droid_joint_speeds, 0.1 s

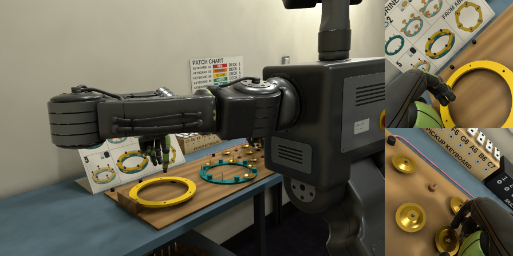R joints 84 52 -104 80 71 -37 29, 601 -307 17, 0 -1 -100, 98 19 0, 23, tips 16 20 107, 17 73 107, 7 44 71, -9 40 63, -21 40 57. L joints 103 77 -104 137 57 -69 67, 402 267 141, 0 0 -100, -100 0 0, 37, tips 15 -21 124, 24 -73 125, 7 -73 125, -10 -40 66, -21 -39 60. Torso joints 400. Base. Camera -398 610 439, 84 -49 -22, -51 -86 -7

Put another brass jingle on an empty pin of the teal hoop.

[0.00, 0.00, 0.00, -0.01, 0.01, 0.00, -0.01, 0.91, 0.000, 0.000, 0.000, 0.000, 0.000, 0.000, 0.000, 0.000, -0.010, 0.000, 0.000, 0.000, 0.000, 0.000, 0.000, 0.00, 0.00, 0.00, -0.01, 0.00, 0.00, 0.00, 0.61, 0.000, 0.000, 0.000, 0.000, 0.000, 0.000, 0.000, 0.000, 0.000, 0.000, 0.000, 0.000, 0.000, 0.000, 0.000, 0.000, 0.000, 0.000, 0.00]
